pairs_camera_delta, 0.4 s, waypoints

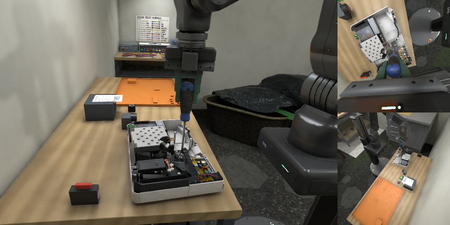R 45 -37 506, -4 91 41, 99 8 -7, 32. Camera 379, 5 -91 -41

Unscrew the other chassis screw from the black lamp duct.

position x=+0 y=+2 z=+2 rotation rx=+0.0 ry=+0.8 rz=+0.4 grip=-9
